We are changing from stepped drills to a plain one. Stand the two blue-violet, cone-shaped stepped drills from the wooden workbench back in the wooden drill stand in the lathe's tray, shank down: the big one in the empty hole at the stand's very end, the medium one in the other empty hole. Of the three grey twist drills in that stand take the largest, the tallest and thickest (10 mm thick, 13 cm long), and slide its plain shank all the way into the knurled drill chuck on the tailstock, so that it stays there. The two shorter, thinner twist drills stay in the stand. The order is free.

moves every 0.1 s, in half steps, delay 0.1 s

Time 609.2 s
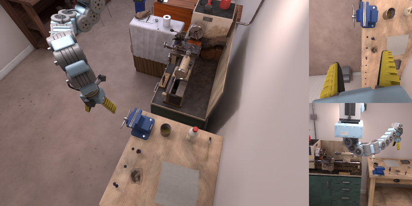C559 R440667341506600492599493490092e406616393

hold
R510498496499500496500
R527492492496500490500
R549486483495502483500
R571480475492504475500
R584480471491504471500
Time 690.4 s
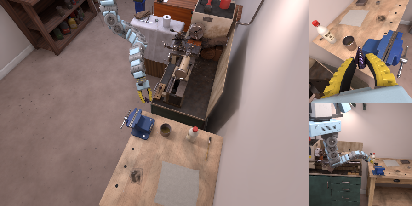C559 R491735402526565428406500465026e477705504

B466547501
B469543500
B473539500
B477533501
B480527501
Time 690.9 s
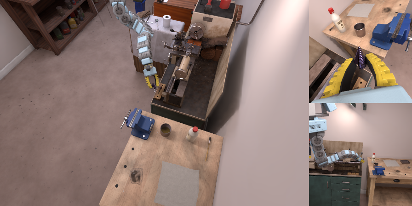C559 R501735429526565428406500465026e487705531

B485521500
B490515500
B495508500
hold
hold
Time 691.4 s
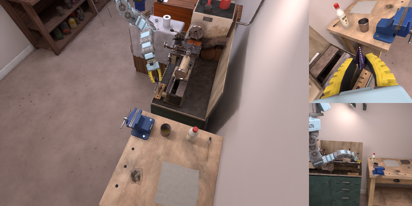C559 R504735437526565428406500465026e490705539

hold
hold
hold
R506506516494498501500
R515514532487496501500
R522524555479494501500
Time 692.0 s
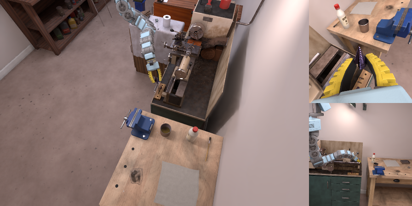C559 R505735439527562427407498464026e491707544

R527530568473490502500
R532534582468490503500
R535538585466490504500
R534542582466490504500
R530546573467490502500
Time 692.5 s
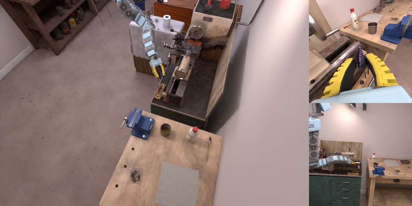C559 R512743457533544417410487458026e488719568

R522560555477492501500
R513570532488494499500
R505574512
R499578504
R497560497
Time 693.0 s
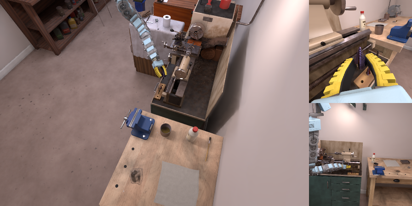C559 R517762469538528412413479456026e474739580

R499542498
R499520498
hold
hold
hold
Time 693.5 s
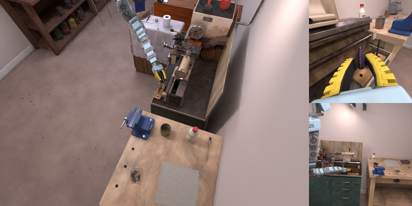C559 R517770469538529412413479455026e473741579

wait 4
R500500498
hold
hold
hold
R500510498500500502500
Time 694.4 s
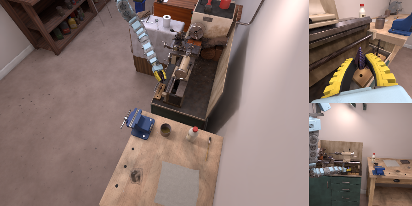C559 R517770469538529412413479455026e473741578

R501524496
R501530496500502502500
R501530496
R502526499501500502500
R498516500
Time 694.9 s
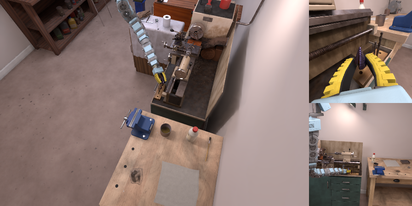C559 R517778468537530412413477456026e473743576

R500508502
R499506504
hold
hold
hold
